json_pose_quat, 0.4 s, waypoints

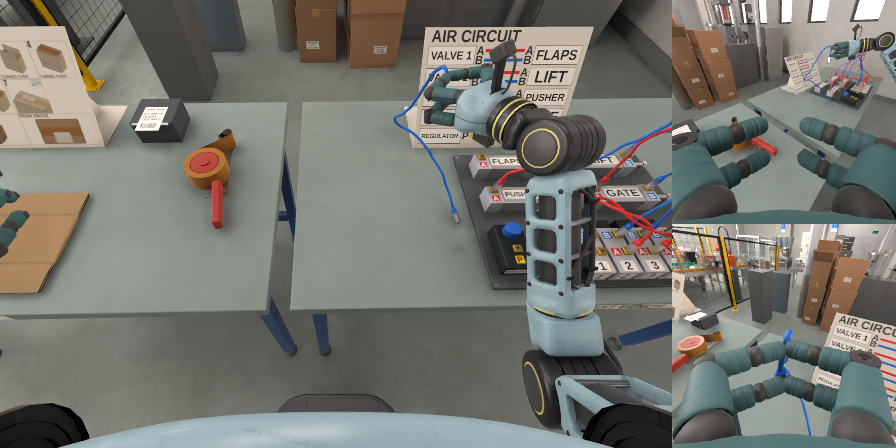R 596 -173 1165, 88 40 -24, 43 -90 9, 0, tips 19 -6 108, 19 8 110, -19 6 106, -19 -5 105. L 374 401 1164, 67 -71 -21, -73 -68 1, 26, tips 19 21 109, 19 -21 109, -19 -21 109, -19 21 109. Base. Head 0 57. Camera 122 1 1478, 54 0 -84, 0 -100 0
{"right": {"position": [0.596, -0.173, 1.165], "rotation": [0.105, -0.760, -0.201, -0.609], "gripper": 0.000, "thumb": [0.019, -0.006, 0.108], "index": [0.019, 0.008, 0.110], "middle": [-0.019, 0.006, 0.106], "ring": [-0.019, -0.005, 0.105]}, "left": {"position": [0.374, 0.401, 1.164], "rotation": [0.252, 0.715, -0.307, 0.576], "gripper": 0.026, "thumb": [0.019, 0.021, 0.109], "index": [0.019, -0.021, 0.109], "middle": [-0.019, -0.021, 0.109], "ring": [-0.019, 0.021, 0.109]}, "base": [0.000, 0.000, 0.000], "head": [0.000, 0.997]}

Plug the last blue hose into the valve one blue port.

{"right": {"position": [0.604, -0.103, 1.113], "rotation": [0.110, -0.843, -0.263, -0.456], "thumb": [0.019, 0.003, 0.102], "index": [0.019, -0.007, 0.097], "middle": [-0.019, -0.002, 0.100], "ring": [-0.019, 0.002, 0.100]}, "left": {"position": [0.375, 0.401, 1.164], "rotation": [0.258, 0.710, -0.309, 0.577], "gripper": 0.027, "thumb": [0.019, 0.022, 0.109], "index": [0.019, -0.022, 0.109], "ring": [-0.019, 0.022, 0.109]}, "head": [-0.002, 0.996]}
